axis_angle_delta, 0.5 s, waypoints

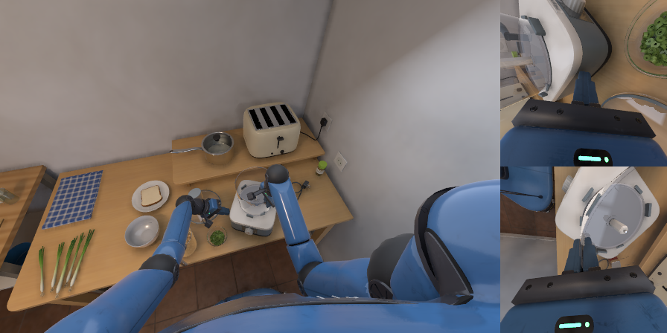R 460 -190 224, 7 3 -100, 94 33 8, 7. L 527 -11 93, 1 -71 -71, 0 71 -71, 0. Base. Camera 101 -18 981, 59 -15 -79, -25 -97 0

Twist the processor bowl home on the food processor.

right position: 0.6 -0.7 0.1; rotation: -0.01 0.01 1.00 4.2; gripper: 0.0
left position: 0.1 0.0 -0.1; rotation: 0.39 0.92 0.08 0.1
base: 0.0 0.0 0.0
